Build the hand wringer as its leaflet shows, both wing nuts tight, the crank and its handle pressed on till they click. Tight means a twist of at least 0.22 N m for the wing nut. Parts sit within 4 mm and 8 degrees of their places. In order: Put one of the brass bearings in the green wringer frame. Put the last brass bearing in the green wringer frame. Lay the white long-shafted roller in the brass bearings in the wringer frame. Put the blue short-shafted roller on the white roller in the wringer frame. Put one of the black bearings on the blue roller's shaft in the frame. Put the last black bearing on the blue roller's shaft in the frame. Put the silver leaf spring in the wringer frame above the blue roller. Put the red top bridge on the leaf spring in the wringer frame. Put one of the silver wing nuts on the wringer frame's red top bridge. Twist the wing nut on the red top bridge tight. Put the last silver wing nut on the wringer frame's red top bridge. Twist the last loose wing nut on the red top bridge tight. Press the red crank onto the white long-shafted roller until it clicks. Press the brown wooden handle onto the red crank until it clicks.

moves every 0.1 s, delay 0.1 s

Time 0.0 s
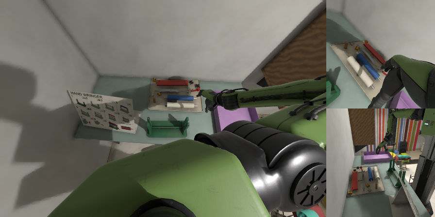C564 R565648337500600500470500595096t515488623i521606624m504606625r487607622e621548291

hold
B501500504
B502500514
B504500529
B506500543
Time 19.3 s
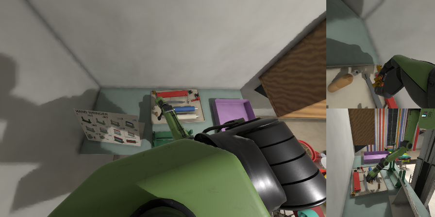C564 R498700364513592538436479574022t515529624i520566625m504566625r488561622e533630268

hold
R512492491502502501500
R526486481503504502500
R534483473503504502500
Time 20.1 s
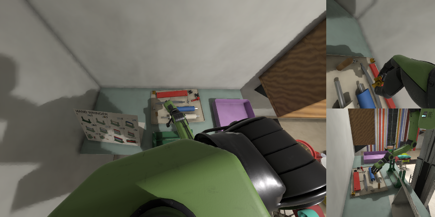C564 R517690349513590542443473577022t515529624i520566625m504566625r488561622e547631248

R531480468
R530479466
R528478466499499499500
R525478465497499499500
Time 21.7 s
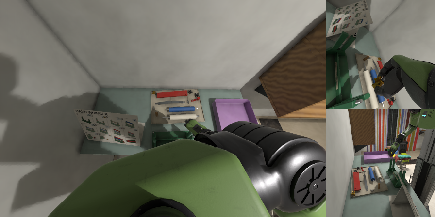C564 R545659300511595528429488570022t515529624i520566625m504566625r488561622e603593218

B497500509
B493500519
B489500529
Ri500492498m500495498 B486500539
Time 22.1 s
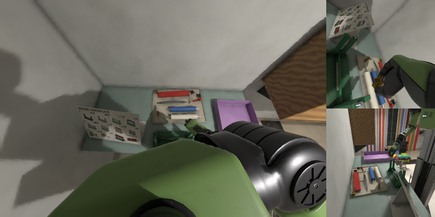C564 R545659300511595528429488570022t515529624i520566625m504566625r488561622e603593217

R499499499 B483499548
Rt500510498 B480499556
B478499562
B476498567
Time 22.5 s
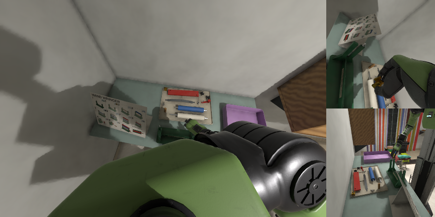C564 R545659300511595528430488570022t515528624i521565625m504566625r488561622e602593217

B474498573
B472498575
Rt501512497i500494499m500497500 B471498577
B471498579
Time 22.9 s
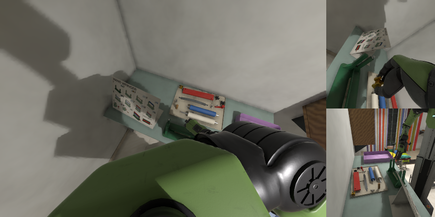C564 R545659300511595528430488570022t514528624i521565625m504566625r488561622e602593217

B471498580
B472498578
B473498575
B475498570
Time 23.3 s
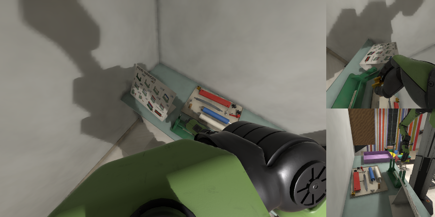C564 R545659300511595528430488570022t515529624i521566625m503566626r488561622e602593217

B476498565
B478498559
B481499551
B484499542
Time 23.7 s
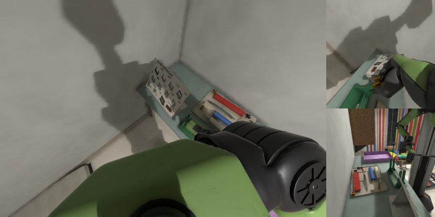C564 R545659300511595528430488570022t515529624i521566625m503566626r488561622e602593217

B487499535
B491499526
B495499516
hold
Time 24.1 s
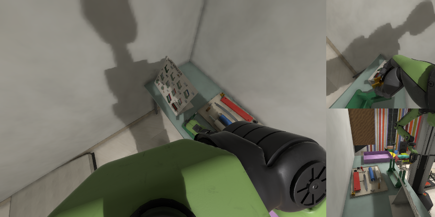C564 R545659300511595528430488570022t515529624i521566625m503566626r488561622e603593218

hold
hold
R507503512501499499500t501511497i500493498m501496498 B500500500
R514506524502497498500
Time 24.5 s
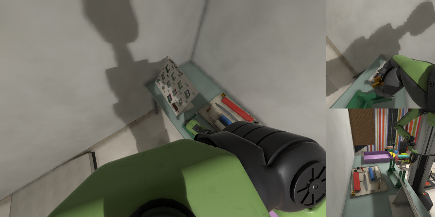C564 R545659300512595528429488570022t515529624i521566625m504566626r488561622e603593218

R517507532503498499500
R518507535503500500500
R517507535503502500500
R516506532503504500500
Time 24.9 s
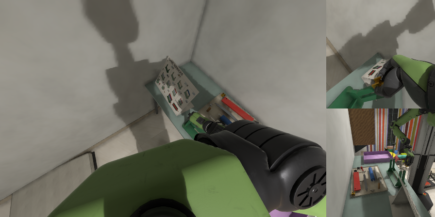C564 R553662314512594532428486568022t515528624i521565625m504566625r488561622e610592232

R513505528503505501500
R510504523502504502500
R506502513501503501500
hold
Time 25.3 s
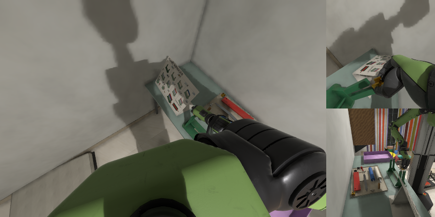C564 R558665326512593534433482572022t515528624i521565625m504566625r488561622e612593241

R499500501
hold
R499500500
R498502500500501499500
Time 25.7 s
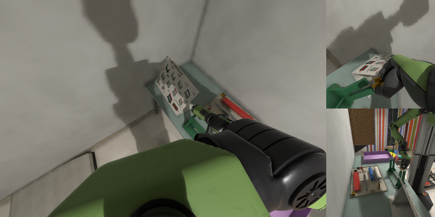C564 R559665327513593535433482573022t515528624i521565625m504566625r488561622e612594241

R496503500500502499500
R494503499500503499500
R495504499500502499500
R498505499
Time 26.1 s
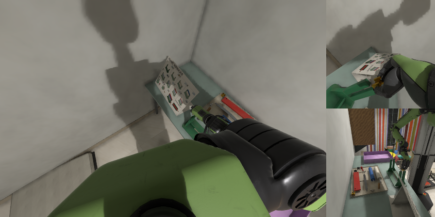C564 R557666326515593534436483575022t515528624i521565625m504566625r488561622e608598238

R500505499500501500500t502512497
R500505500
R500506500501500500500
R500506500
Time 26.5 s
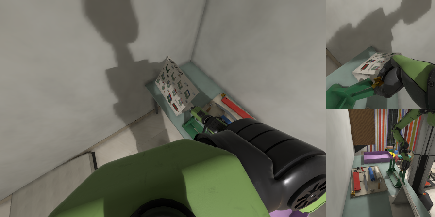C564 R557668326516592535437482575022t515528624i521565625m504566625r488561622e605600236

R499505500
R499505500500501499500
R500505500
R500505500
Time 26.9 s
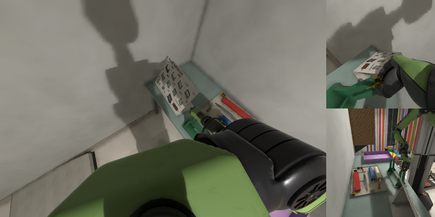C564 R557671326517592535437482576022t515528624i521565625m504566625r488561622e603603235

R499505499501500500500
R499505499
R500503500
hold
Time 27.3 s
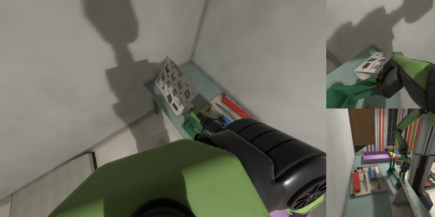C564 R557673326517592536437482575022t515528624i521565625m504566625r488561622e600604234

R499500500
hold
R499500499500500499500t502511497m500497499
R499501499501497495500t502510497i500494498
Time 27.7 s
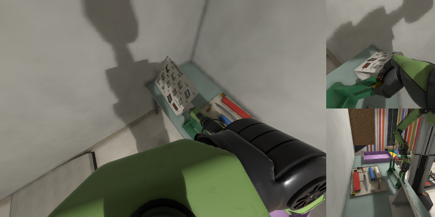C564 R557673326517592536437482575022t515528624i521565625m504566625r488561622e600605234

R498502499503493491500t502509498i500495498
R498503499503491488500t502508498m500498499
R498505499503491488500
R498507498504491489500
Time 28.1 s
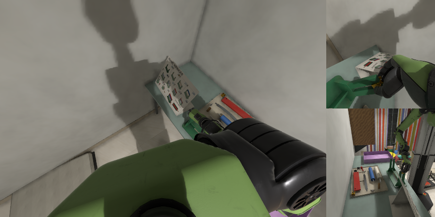C564 R557674326526587542427489568023t516528624i521566625m504566625r488561622e597607232

R499508498505490491500
R499511498506491492500t500508498i500495499m500499500
R499514498507491493500m500499500
R499518498507494496500t499508498
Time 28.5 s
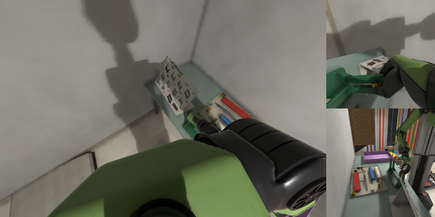C564 R557679326531579553418494556023t517528624i521566625m504564624r488561622e593609230

R500521499506496499500t498508498
R500523499505498500500
R500523499504500500500
R500523499503500500500
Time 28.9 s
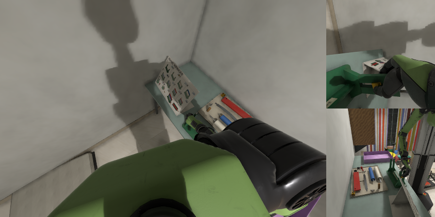C564 R557688326530574561415491552023t517528624i521566625m504564624r488561622e586613228

R500521500503501501500
R500516500500503502500
R500511500497504503500
R500508501496505504500
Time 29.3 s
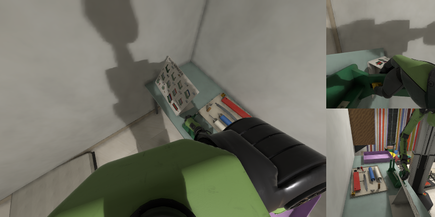C564 R557697326530573561417489554022t516528624i521566625m504564624r488561622e580618230

R500505501496505504500
R500502500497503503500
hold
hold
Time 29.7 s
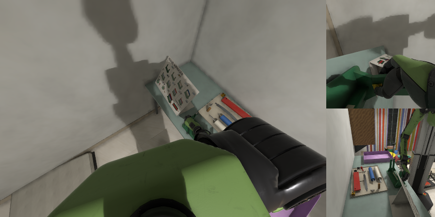C564 R557699327530577557420487559022t514527624i521566625m504564624r488561622e579619232

R500501501500500500500
hold
R501499501
hold
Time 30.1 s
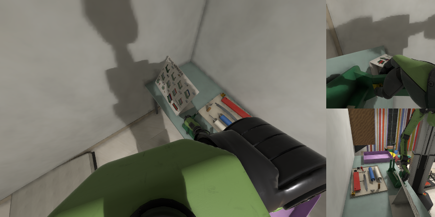C564 R556699327530576557420487559023t514526624i521565625m504564624r488561622e578619232

R501499500t502508498i500497499
R501498499t501503500i500499500
R502498499498501501500t500499500i500501500
R502498498t500498500i500502500m500502500r500502500
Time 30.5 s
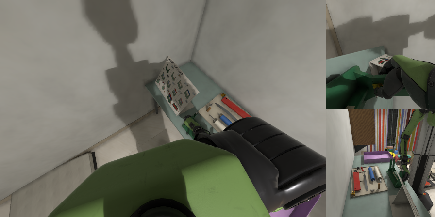C564 R556699327530577557420487559025t515525624i521566625m504564624r488561622e578619232

Rt500497500i500503500m500504500r500504500
Rt500497500i500504500m500505500r500505500
Rt500491500i500510501m500511501r500513500
Rt500493500i500509500m500510501
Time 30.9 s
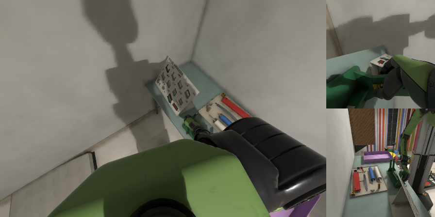C564 R556699327530577557420488559033t514522624i521570625m504569624r488566622e579619231

Rr500511500
Rm500503500
Ri500501500
hold
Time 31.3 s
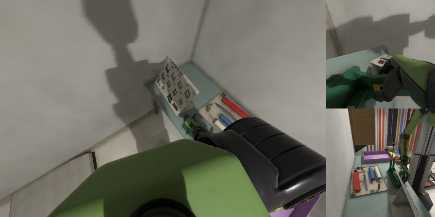C564 R556699327530577557420488559047t514516624i521578625m504578625r487579622e579619231

R502497498
R499493493499500501500
R496488487498499502500
R494485481
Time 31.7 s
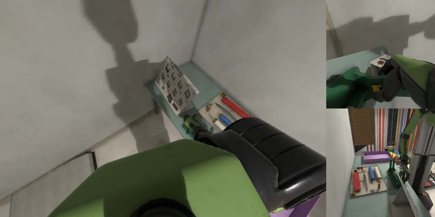C564 R555698325529577557420487558048t514515624i521578625m504578625r487579622e579619230

R492484479498499501500
R489477478496500502500
R489469478494501504500
R493461485493501503500
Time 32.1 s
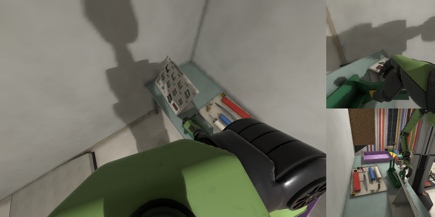C564 R551689316526581553420488559048t514515624i521578625m504578625r487579622e582614222

R497453494494499501500
R499450499494498499500
R500451501495497497500
R500457502496496496500
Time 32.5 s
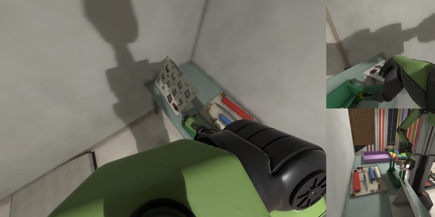C564 R550669313525586545419493558048t514515624i521578625m504578625r487579622e594604220

R499464501497496496500
R499478501498498497500
R499492500
hold
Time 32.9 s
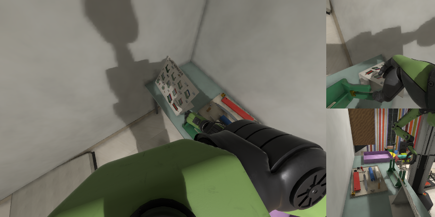C564 R550656313528586542416500555048t514515624i521578625m504578625r487579622e606596229

hold
hold
B507500500
B522500501
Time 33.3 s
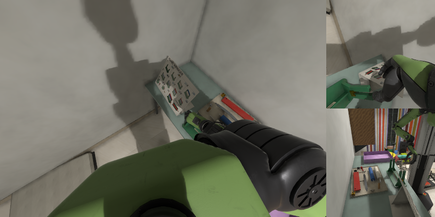C564 R550656313528586543416500555048t514515624i521578625m504578625r487579622e606596229

B536500503
B542500504
B538500503
B526500502
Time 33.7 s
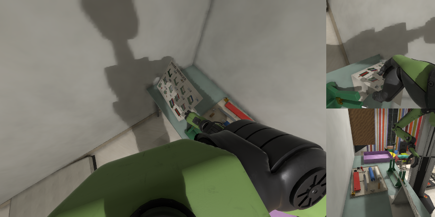C564 R550656312528586542416500555048t514515624i521578625m504578625r487579622e607596225

hold
hold
hold
hold
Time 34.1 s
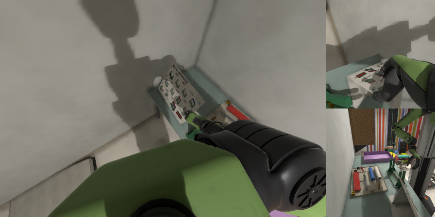C564 R550656313528586543416500555048t514515624i521578625m504578625r487579622e606596230

hold
hold
hold
R501499498
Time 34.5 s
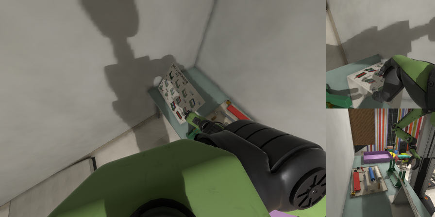C564 R550656312528586542416500555048t514515624i521578625m504578625r487579622e606596228

hold
hold
R512493513501495492500t501494500i500506500m500506500r500505500
R525486524501490485500t501487500i500513500m500513500r500513500
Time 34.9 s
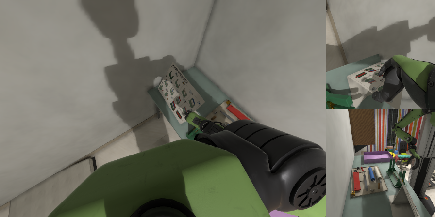C564 R551655313529586543416501554048t515515624i521578625m504578625r487579622e606596229

R532483530501490482500t500488500m500512500
R534482532501492480500
R534481532502496480500
R533480531503500481500
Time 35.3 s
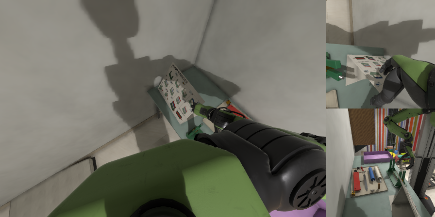C564 R565647327545574549413525542073t515503624i521590625m504591625r487592622e620580254

R534480530504504483500
R536481530505507485500
R537481531507511488500
R537481530508515491500
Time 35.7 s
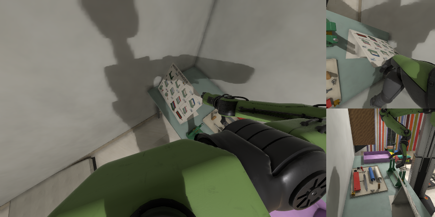C564 R581638341565558549425542551074t515502624i521591625m504591625r487592622e624564274

R537480529510518494500
R537479528512520496500
R536479527513521499500
R535480526514522502500
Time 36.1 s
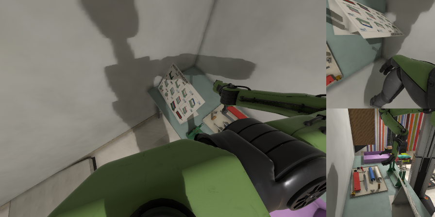C564 R599629353581546536446537576074t515502624i521591625m504591625r487592622e624561279

R534480524514523503500
R533480522514522504500
R531480519514521505500
R530481517514522505500
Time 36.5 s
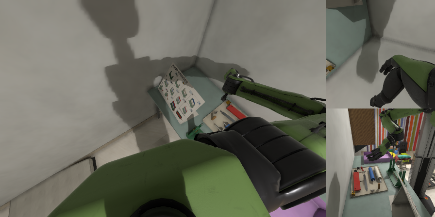C564 R614621362588545516474517595074t515502624i521591625m504591625r487592622e622569278

R529482515513522506500
R529482514514521506500
R529482512514521507500
R528482510513522507500
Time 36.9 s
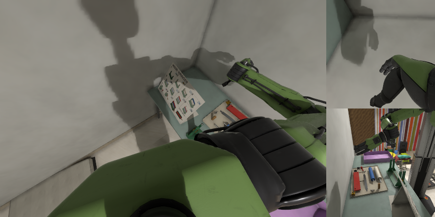C564 R626614369585553497507495600074t515502624i521591625m504591625r487592622e619576281

R526482509512521508500
R525483508512521508500
R525484506512521508500
R525484505512521509500
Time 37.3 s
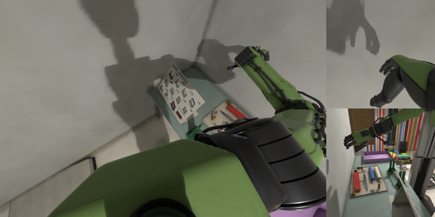C564 R638607372573566481541481589074t515502624i521591625m504591625r487592622e614581287

R524485504512521510500
R522486503511521510500
R520486502510521511500
R518487501509519511500
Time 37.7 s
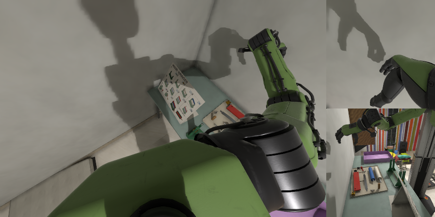C564 R647602374553580472571477567074t515502624i521591625m504591625r487592622e609581296

R511492500506511507500
hold
hold
hold
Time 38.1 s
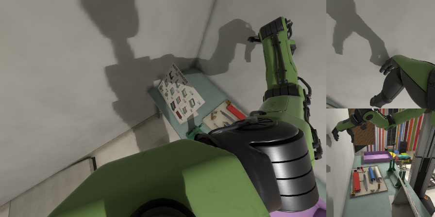C564 R651599374541586471581479554074t515502624i521591625m504591625r487592622e607578302

R499500500500500500500
R499502500
R500504500e500505500
R500508500e500509500
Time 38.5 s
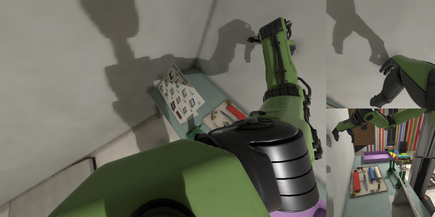C564 R651600374541586471581479554074t515502624i521591625m504591625r487592622e607578302

R500511500e500511500
R500513500e500514500
R499517500e500518500
R499519500e500520500
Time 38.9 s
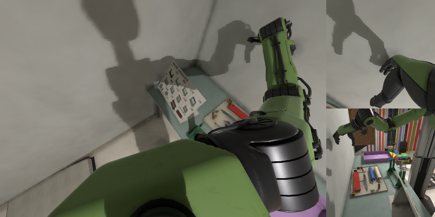C564 R651599374541586471581479554074t515502624i521591625m504591625r487592622e607577302

R500522500e500521499
R500525500e500522499
R500524500e500522499
R500522500e500521499
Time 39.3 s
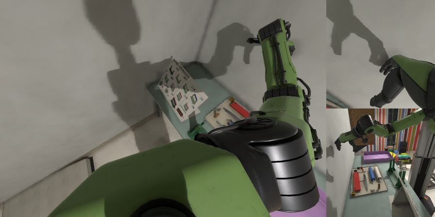C564 R651601374541586471581479554074t515502624i521591625m504591625r487592622e607578302

R499520500e500520500
R499519500e500520500
R499519500e500520500
R500519500e500520500
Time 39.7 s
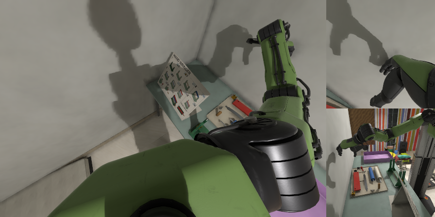C564 R651601374541586471581479554074t515502624i521591625m504591625r487592622e607578302

R500520500e500521499
R500521500e500521499
R500520500e500520499
R500519500e500520500
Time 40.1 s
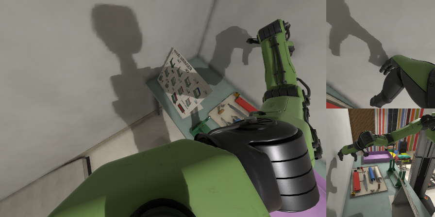C564 R651601374541586471581479554074t515502624i521591625m504591625r487592622e607578302

R499521500e500521500
R499520500e500520499
R500519500e500519499
R500519500e500519500
